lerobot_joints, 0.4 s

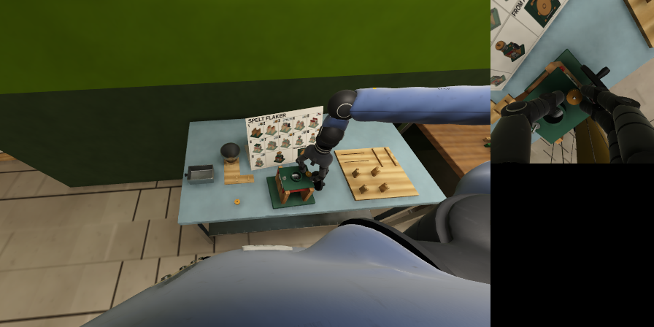R joints 77 70 -100 133 -77 -18 -70, 472 -387 169, 0 0 -100, -77 -64 0, 27, tips 0 -26 176, 15 24 178, -15 24 178. Torso joints 919. Base. Camera 124 -23 888, 53 -11 -84, -20 -98 0
{"j1.pos": 77.0, "j2.pos": 70.4, "j3.pos": -99.9, "j4.pos": 132.5, "j5.pos": -76.5, "j6.pos": -18.5, "j7.pos": -69.7, "grip.pos": 18, "thumb_x.pos": 0.0, "thumb_y.pos": -25.5, "thumb_z.pos": 176.5, "index_x.pos": 15.2, "index_y.pos": 23.7, "index_z.pos": 178.4, "middle_x.pos": -15.2, "middle_y.pos": 24.1, "middle_z.pos": 178.2, "t1.pos": 919.5, "forward.pos": 0.0, "left.pos": 0.0, "turn_left.pos": 0.0}

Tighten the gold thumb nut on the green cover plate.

{"j1.pos": 76.7, "j2.pos": 70.3, "j3.pos": -100.0, "j4.pos": 132.3, "j5.pos": -76.3, "j6.pos": -18.7, "j7.pos": -69.8, "grip.pos": 16, "thumb_x.pos": 0.0, "thumb_y.pos": -22.9, "thumb_z.pos": 176.5, "index_x.pos": 15.2, "index_y.pos": 20.7, "index_z.pos": 178.4, "middle_x.pos": -15.2, "middle_y.pos": 21.5, "middle_z.pos": 178.1, "t1.pos": 919.5, "forward.pos": 0.1, "left.pos": 0.0, "turn_left.pos": 0.0}
